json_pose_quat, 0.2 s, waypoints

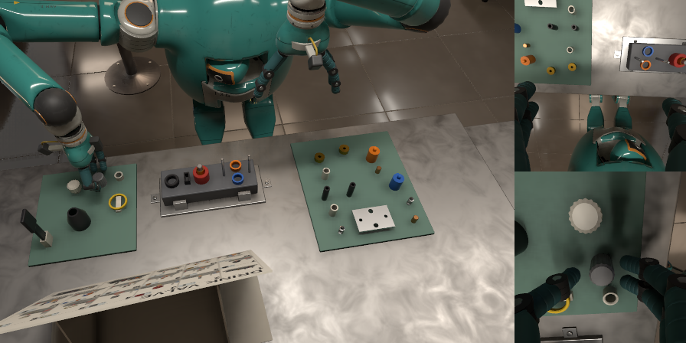R 395 -370 33, 0 1 -100, -100 0 0, 41, tips 0 -29 145, 12 28 147, -12 29 147. L 431 86 289, 0 0 -100, 0 -100 0, 126, tips 0 75 145, 12 -74 147, -12 -74 147. Base. Camera 979 -81 821, -56 9 -82, 16 99 1
{"right": {"position": [0.395, -0.370, 0.033], "rotation": [0.003, -0.707, 0.707, 0.004], "gripper": 0.041, "thumb": [0.000, -0.029, 0.145], "index": [0.012, 0.028, 0.147], "middle": [-0.012, 0.029, 0.147]}, "left": {"position": [0.431, 0.086, 0.289], "rotation": [0.000, 1.000, 0.000, 0.000], "gripper": 0.126, "thumb": [0.000, 0.075, 0.145], "index": [0.012, -0.074, 0.147], "middle": [-0.012, -0.074, 0.147]}, "base": [0.000, 0.000, 0.000]}

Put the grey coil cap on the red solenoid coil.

{"right": {"position": [0.395, -0.370, 0.031], "rotation": [-0.001, -0.707, 0.707, -0.002], "gripper": 0.040, "thumb": [0.000, -0.030, 0.145], "index": [0.012, 0.027, 0.147], "middle": [-0.012, 0.028, 0.147]}, "base": [-0.001, 0.000, 0.000]}
